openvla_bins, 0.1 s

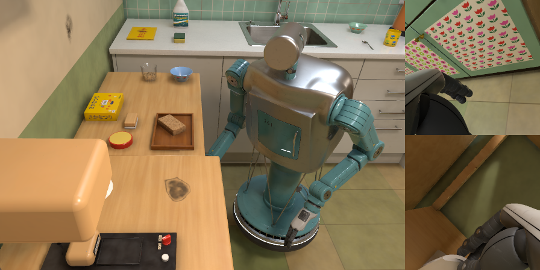R -145 264 1509, -46 78 43, -87 -28 -41, 2, tips 13 34 125, 25 51 126, 6 51 125. L 381 419 1288, -3 82 58, 68 -40 61, 96, tips 15 12 123, 21 -106 124, 4 -106 125. Camera 1519, 3 -82 -58

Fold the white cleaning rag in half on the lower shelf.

133 137 132 128 140 133 0 128 128 128 128 128 128 128 128 128 128 128 128 128 128 128 255 128 128 128 128 128 128 128 128 128
